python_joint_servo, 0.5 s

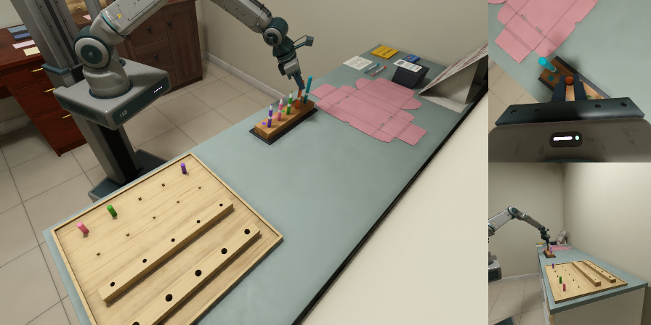R joints -39 52 -24 72 36 30 -24, 740 320 148, 48 23 -85, 43 -90 0, 13. Torso joints 517. Camera 942 -566 657, -30 61 -73, 89 46 2
arm.servo_j([-0.676, 0.901, -0.426, 1.253, 0.624, 0.528, -0.410])
arm.gripper.move(0.013)
torso.move(0.517)

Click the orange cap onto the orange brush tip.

arm.servo_j([-0.676, 0.904, -0.421, 1.260, 0.624, 0.517, -0.412])
arm.gripper.move(0.000)
